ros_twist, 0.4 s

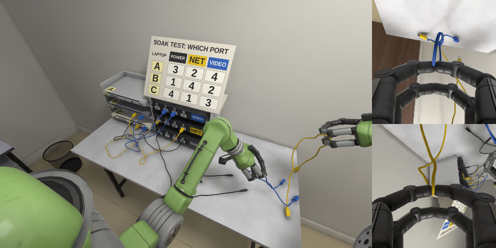R 658 -219 1156, 38 67 -64, -87 49 0, 0, tips 18 -8 131, 18 7 131, -18 5 131, -18 -5 131. L 528 -72 1012, 19 -68 -71, 97 26 0, 0, tips 19 7 130, 18 -5 130, -18 -5 131, -18 5 131. Base. Head 25 41. Camera 111 34 1540, 68 32 -66, 42 -91 0

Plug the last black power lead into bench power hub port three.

right_twist: {linear: {x: 0.023, y: 0.012, z: 0.138}, angular: {x: 0.00, y: 0.00, z: 0.00}}
right_gripper: {position: 0.000}
right_thumb: {thumb_x: 0.000, thumb_y: 0.000, thumb_z: 0.000}
right_index: {index_x: 0.000, index_y: 0.000, index_z: 0.000}
right_middle: {middle_x: 0.000, middle_y: 0.000, middle_z: 0.000}
right_ring: {ring_x: 0.000, ring_y: 0.000, ring_z: 0.000}
left_twist: {linear: {x: 0.000, y: 0.000, z: 0.000}, angular: {x: 0.00, y: 0.00, z: 0.00}}
left_gripper: {position: 0.000}
left_thumb: {thumb_x: 0.000, thumb_y: 0.000, thumb_z: 0.000}
left_index: {index_x: 0.000, index_y: 0.000, index_z: 0.000}
left_middle: {middle_x: 0.000, middle_y: 0.000, middle_z: 0.000}
left_ring: {ring_x: 0.000, ring_y: 0.000, ring_z: 0.000}
cmd_vel: {linear: {x: 0.000, y: 0.000}, angular: {z: 0.000}}
head: {pan: 0.00, tilt: 0.00}
